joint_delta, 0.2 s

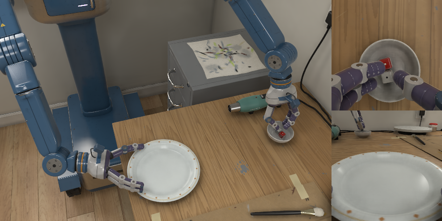R joints 81 -10 43 104 -67 -59, 668 97 32, 26 96 -15, 97 -25 8, 126, tips 0 -74 146, 12 74 147, -12 74 147. L joints 108 36 51 -8 -35 57, 661 569 52, 31 10 -95, -2 -99 -12, 13, tips 0 16 145, 12 -10 143, -12 -19 147. Torso joints 680. Camera 1182 30 823, -65 19 -73, 28 96 0

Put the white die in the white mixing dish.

R495500495498503500500t500502501i500500500m500499500 L521503508480489512504t500502501i500494503m500501500
